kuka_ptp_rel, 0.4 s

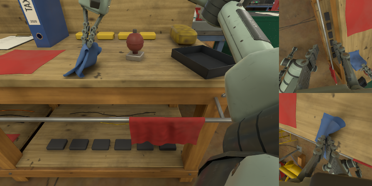R joints 118 56 -97 82 110 -86 74, 632 -294 968, 28 27 -92, -65 -65 -39, 3. L joints 134 26 -117 69 -50 80 -98, 651 103 1047, 24 -24 -94, 66 -67 35, 44. Torso joints 230. Camera 131 -62 1107, 58 -58 -58, -70 -71 0

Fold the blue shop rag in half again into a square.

R: PTP_REL {A1 -3.65, A2 16.94, A3 2.17, A4 13.67, A5 0.31, A6 9.74, A7 -3.94}
R: GRIP(0.0)
